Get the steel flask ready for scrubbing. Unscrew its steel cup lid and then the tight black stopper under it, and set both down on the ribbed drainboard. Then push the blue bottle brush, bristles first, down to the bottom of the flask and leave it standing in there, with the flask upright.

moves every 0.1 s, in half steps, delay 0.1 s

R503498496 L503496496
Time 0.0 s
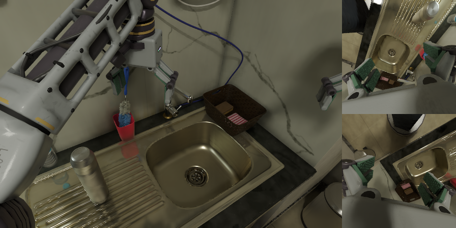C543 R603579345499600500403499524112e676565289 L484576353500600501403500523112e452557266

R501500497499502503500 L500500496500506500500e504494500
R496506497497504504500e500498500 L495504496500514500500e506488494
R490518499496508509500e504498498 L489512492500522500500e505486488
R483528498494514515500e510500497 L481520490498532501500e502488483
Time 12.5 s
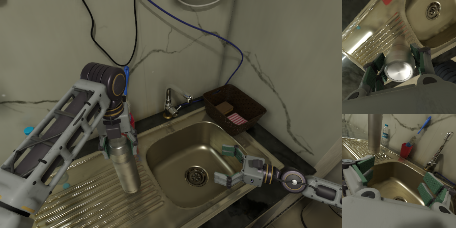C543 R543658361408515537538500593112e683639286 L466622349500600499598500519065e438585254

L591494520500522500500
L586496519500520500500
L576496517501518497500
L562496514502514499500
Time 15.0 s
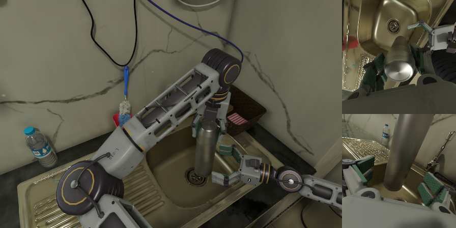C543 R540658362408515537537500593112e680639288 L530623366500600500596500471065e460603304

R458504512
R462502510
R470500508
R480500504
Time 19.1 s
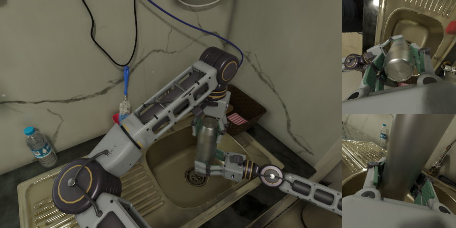C543 R530660366408513537538503592064e667644289 L531622365503600497407504536064e460600304

L498496501507460508500
L498498501506482506500
hold
L499496503
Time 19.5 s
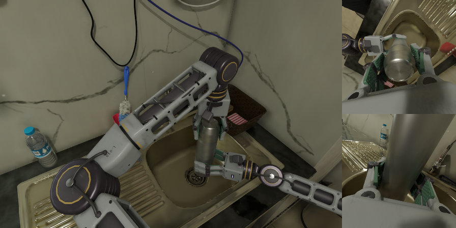C543 R529660366408513537538503592064e667644289 L531622365503600498400503505064e459600303

L503494496500500500500
hold
hold
hold
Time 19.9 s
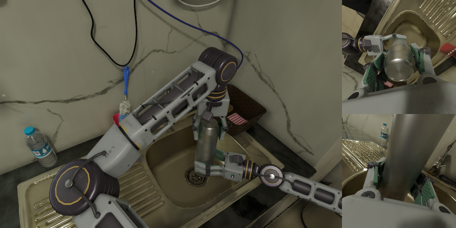C543 R529660366408514537538503593064e667643290 L531622365504600498400504504064e459600303

hold
L501496497500500500500
hold
hold
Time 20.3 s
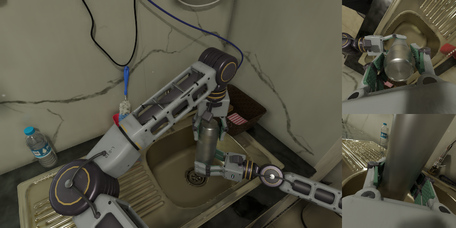C543 R529660366408514537538502593064e667642290 L531622365504600497400504504064e459600303

hold
L504496498501500502515
hold
L502496499
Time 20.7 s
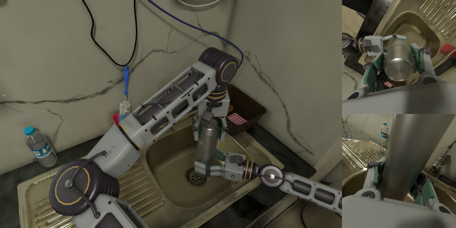C543 R529660366408514537538502593064e667642290 L531622365503600497400504504068e459600303

hold
L501496497502504499500
L500498500506522506500
L499498503506546506500
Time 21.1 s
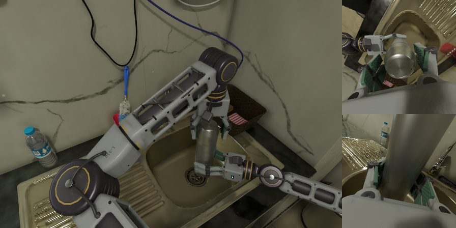C543 R529660365408515537537500593064e668642290 L530622365503600498400503507080e459600303

L503498501502564504500
L502498499500574500500
L501498497502580499500
L501496497502580499500
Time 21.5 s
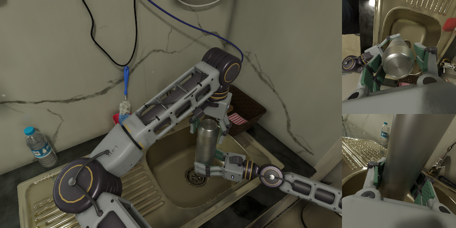C543 R529660366408515537537500593064e668642290 L531622366500600499415501553080e460601304

L501496497500582500500e503496501
L503496496500582500500
L503496496502580499500
L503496496502582499500
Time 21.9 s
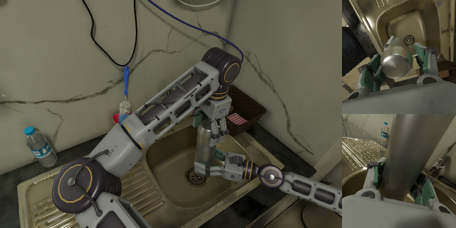C543 R529660365408515537537500593064e668642290 L531622366500600500461500592080e460600304

L501496497500580500500
L501496497500582500500
L501498497502580499500
L503496496502582499500e502500504
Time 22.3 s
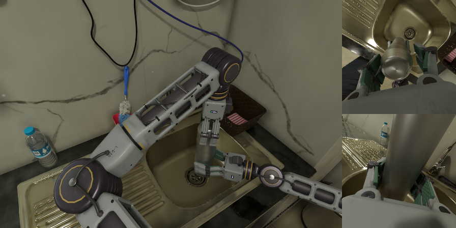C543 R529660366408515537537500593064e668642290 L530622366500600500520500598080e460601304

L503496496500582500500
L503496496500580500500
L501498497500580500500
L501496497502582499500e499500503
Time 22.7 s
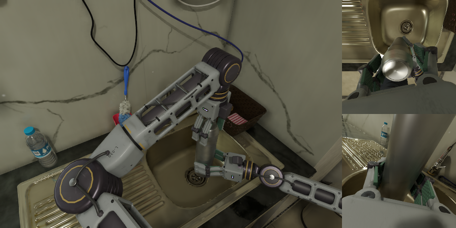C543 R529660365408515537537500593064e667642290 L530622366500600500572500569080e460601304

L503496496501582497500
L503496496500580500500
L501496497500576500500
L502496499500566500500
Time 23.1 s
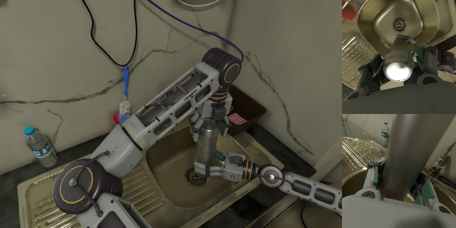C543 R529660365408515537537500593064e668642290 L530622366500600500599500516080e460602304

L503496496500544500500e499498503
L503496496500520500500
hold
hold
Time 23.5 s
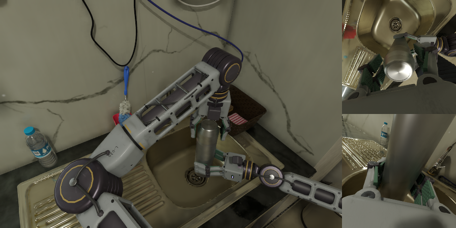C543 R529660365408515537537500593064e668642290 L530622366500600499599500489080e460601304

L501496497502500499472
hold
L503496496
hold
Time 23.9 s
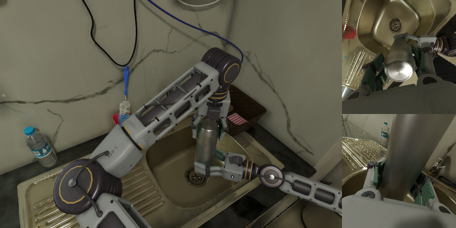C543 R529660365408515537537500593064e668642290 L530622366500600500599500489066e460601304

hold
hold
L501498497500494500500
L501496497500472500500
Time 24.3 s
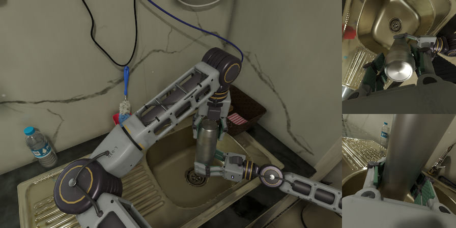C543 R529660365408515537537500593064e668642290 L530622366500600500599500489065e460601304

L501496497500450500500e503496505
Re495506498 L503496496501432502500e498476496
L503498496501422502500e497468495
L503498496501418502500
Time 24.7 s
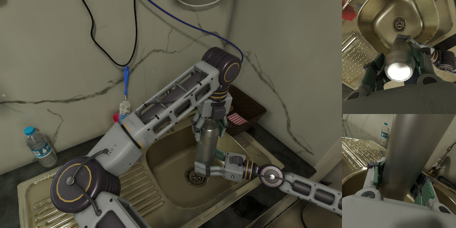C543 R529660366408514537537500593064e667643289 L530622366500600499596500529065e459599303

L504496498501416502500
L504498498503418501500
L504498498503418501500e499494498
L504498498504418503500
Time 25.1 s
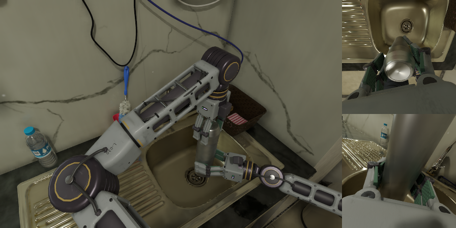C543 R530660366408513537538500593064e667644289 L530622366500600498562501578065e459597303

L504496498504416503500
L504498498504416503500
L503498501505416504500
L503500501505418504500
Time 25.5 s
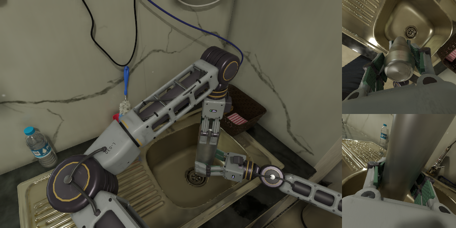C543 R530660366408513537538501593064e667645288 L530621365501600497505503600065e459596303

L503498501505418504500
L503498501506418503500e499496498
L503498501506416506500
L503498501506416506500
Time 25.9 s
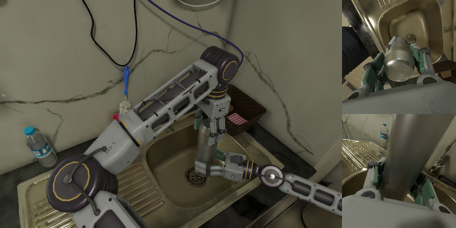C543 R530660366408513537538502593064e667645288 L530622365502600497448504585065e459596303

L503498501506416506500
L501498502506416506500
L501498502507418508500e499492498
L501498502507418508500
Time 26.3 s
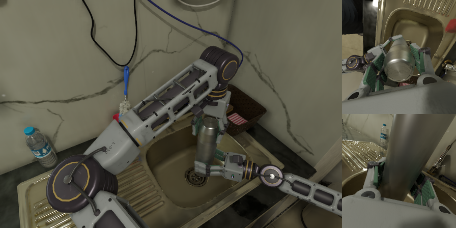C543 R529660366408513537538503593064e667645288 L531621365503600497408504539065e459596303

L501496502506430506500
L503492501504448503500
L501482502503458501500
L501466502503460501500
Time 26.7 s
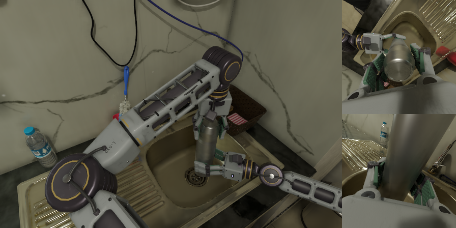C543 R529660366408515537538503593064e667641290 L531621365500600499400500493065e459595302

L500448500503466501500
L502436499503476501500
L504440498501486502500
L504456498
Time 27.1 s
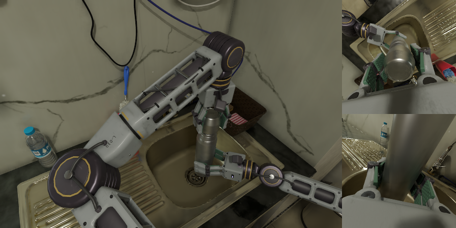C543 R529660366408515537538501593064e667641290 L530611366500600500404500471065e460593304

L501476497
L501488497
hold
hold
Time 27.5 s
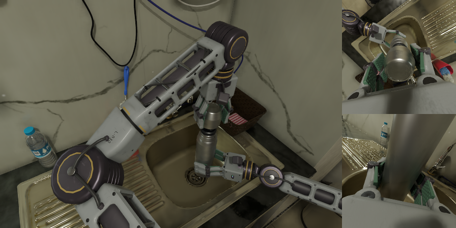C543 R529660365408515537537500593064e667642290 L530607366500600500405500470065e462591305

L502496495
L493496492502508499500
L481496486502518499500
L461496476500528500500
L443494467500534500500
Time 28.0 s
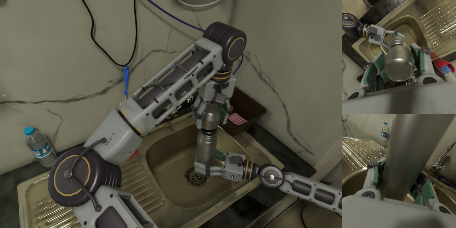C543 R529660366408515537537500593064e667642290 L528607365500600500403500476065e460591303

L427498458500538500500
L419506453500540500500e451510431
L422522454498540501500e453512428
L428536457498540501500
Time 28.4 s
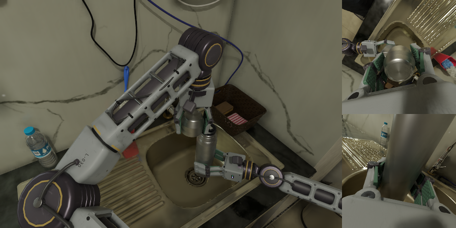C543 R529660365408515537537500593064e667642290 L514608357500600501400500503065e450594291

L437556464498538501500
L440568467500538500500
L444574465500538500500
L445574466500538500500
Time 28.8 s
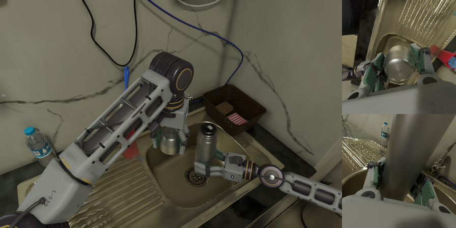C543 R529660365408515537537500593064e668642290 L499620350500600500405500532065e442598275

L445576466500538500500
L445576466500540500500
L445576466502540499500
L445578466502540499500e492508431
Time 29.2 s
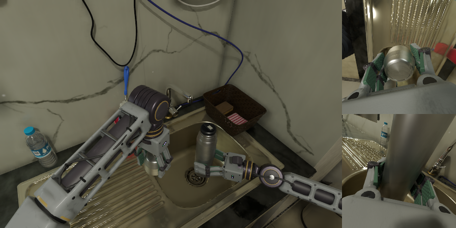C543 R529660365408515537537500593064e667642290 L486637344500600500418500558065e437600258

L450578468500538500500e494506444
L458582473500538500500e496504456
L471584481502540499500e499500473
L482586487503538501500
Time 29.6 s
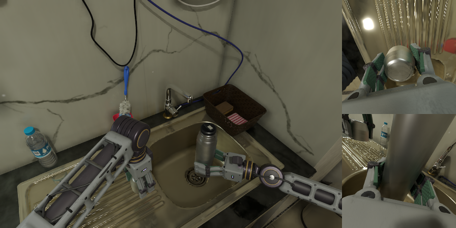C543 R529660365408515537538500593064e668642290 L475655338500600499439501579065e436601245

L492578493503538501500
L500570496500538500500
L503550496500532500500
L501530497503522501500
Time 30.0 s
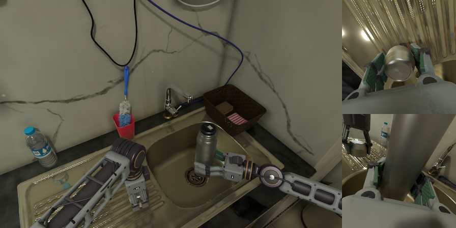C543 R529660365408515537538500593064e667642290 L473673336500600499464501593065e436600243

L501514497
L503504496500502500500
hold
hold
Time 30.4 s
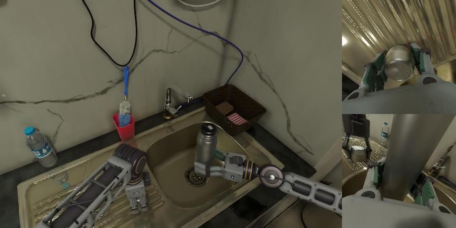C543 R529660365408515537537500593064e667642290 L473677336500600500474500597065e436600244

hold
L501502497502500499500
hold
hold
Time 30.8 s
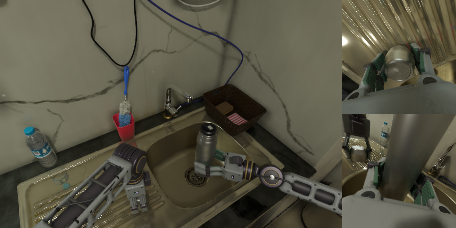C543 R529660365408515537538500593064e667642290 L473678336500600499474501597065e436600244

L501496497500500500500
hold
hold
hold
L504496498500500500519
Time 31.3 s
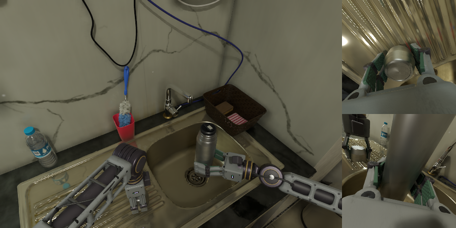C543 R529660365408515537537500593064e667642290 L473678337500600499474501597065e436600244

hold
hold
L501496497
hold
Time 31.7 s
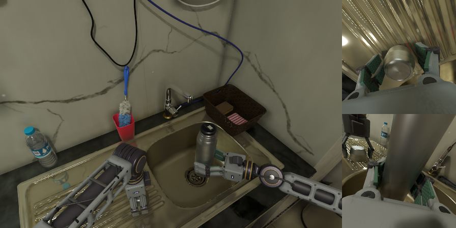C543 R529660365408515537538500593064e667642290 L473678337500600499474501597084e436600244

L501490497502506499500
L501482497502514499500
L501460497501526502500
L504436498501534502500
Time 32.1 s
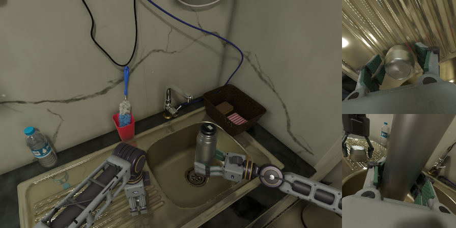C543 R529660365408515537537500593064e667642290 L473676336500600500479500598084e436600244

L507416501500538500500
L512402505500540500500
L525400512500540500500e499508528
L536404516499540498500
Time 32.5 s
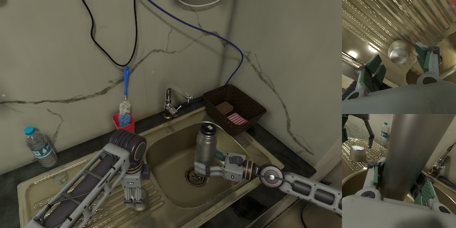C543 R529660365408515537537500593064e667642290 L474660337500600500506500600084e436599243

L547406522499540498500
L556410526500538500500
L559412529500538500500
L561412528500540500500
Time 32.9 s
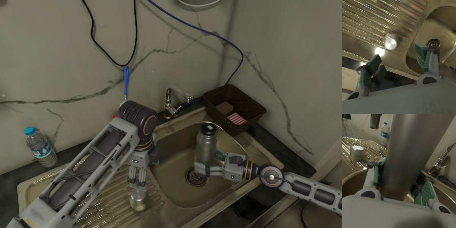C543 R529660365408515537538500593064e668642290 L483641342500600500534500594084e437600253

L558414527500540500500
L559412529500540500500
L559414529500540500500
L561416528500540500500
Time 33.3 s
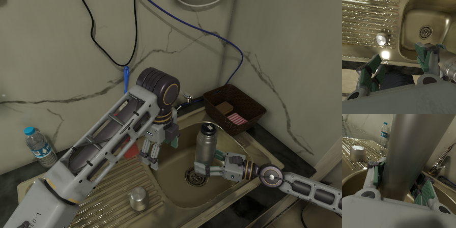C543 R529660365408515537538500593064e668642290 L495622348500600500560500580084e440599270

L567428529500538500500e539476583
L571444534500538500500e543464577
L580466538500538500500e545466573
L587484541502540499500e549476571
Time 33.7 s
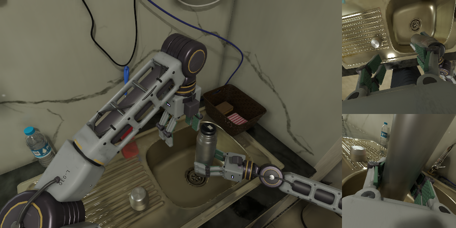C543 R529660366408515537538500593064e668642290 L509608355500600499581500559084e448594287

L581498540502540499500
L571504534502538499500
L555504525502532499500
L535500513502524499500
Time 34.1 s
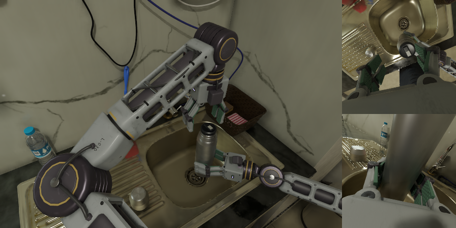C543 R529660366408515537538500593064e667642290 L526606364500600499595500532084e458590301

L516498505502528499500
L506496499502540499500
L501496497502548499500
L501496497500548500500
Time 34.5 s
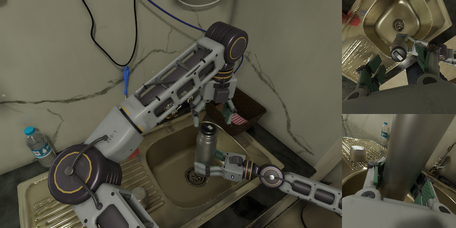C543 R529660365408515537537500593064e667642290 L530607366500600500600500509084e461590304

L503498496500532500500
hold
hold
hold
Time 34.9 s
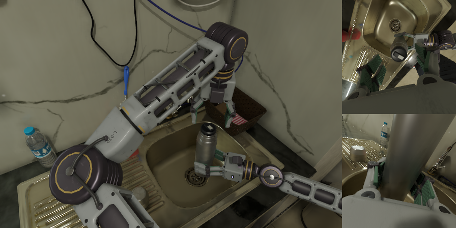C543 R529660366408515537537500593064e667642290 L531607366500600500599500485084e461590305

L500500496500508500484e499496498
L500506496500516500500
L502512495500524500500
L502520495500530500500
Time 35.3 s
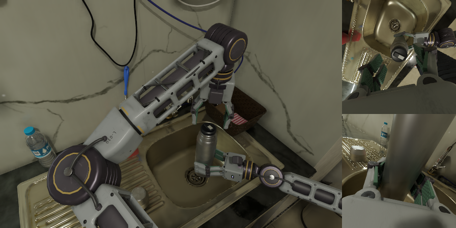C543 R529660365408515537537500593064e667642290 L530608366500600500598500479071e461590304

L502522495502532499500
L501522493502532499500
L501516493500526500500
L500510496500518500500
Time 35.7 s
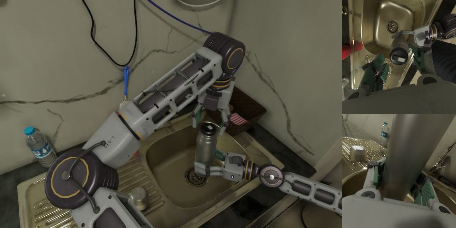C543 R529660366408515537537500593064e667642290 L530613365500600500591500458068e459592303

L501504497500510500500
hold
hold
L503494496500500500466
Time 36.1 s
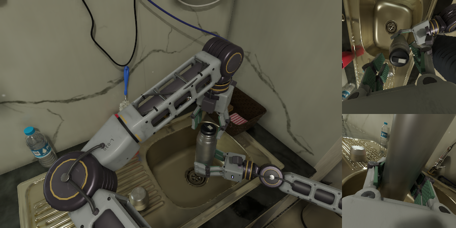C543 R529660365408515537537500593064e667642290 L530615365500600500586500450068e459593302

hold
hold
hold
hold
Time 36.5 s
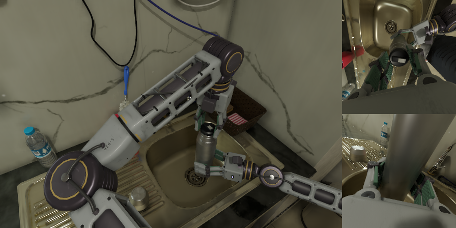C543 R529660365408515537537500593064e667642290 L530615365500600500586500450047e459593303

hold
L501498497500498500500
L503498496500486500500
L503496496501472502500
